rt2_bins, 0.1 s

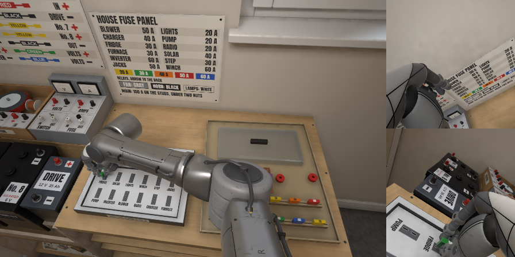R 629 138 61, -3 6 -100, 15 99 5, 3, tips 17 39 134, 26 58 136, 7 59 135, -11 47 60. L 688 71 619, 0 0 -100, -100 0 0, 104, tips 9 10 133, 25 -112 135, 7 -113 135, -11 -113 131. Base. Camera 257 -187 711, 65 4 -76, 2 -100 -3

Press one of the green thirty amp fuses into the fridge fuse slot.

0 128 128 128 128 128 128 255 128 128 128 128 128 128 128 128 128 128 128 128 128 128 128 128 128 128 0 128 128 128 128 128 128 128 128 128 128 128 128 128 128 128
